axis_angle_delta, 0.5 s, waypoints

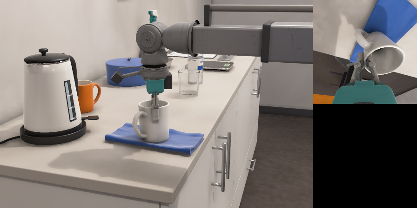R 563 -562 84, 0 0 -100, -35 -94 0, 5. Camera 962 282 396, -41 -86 -29, -90 43 -1

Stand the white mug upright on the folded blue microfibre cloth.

position: 0.0 0.0 -0.1; gripper: 3.0
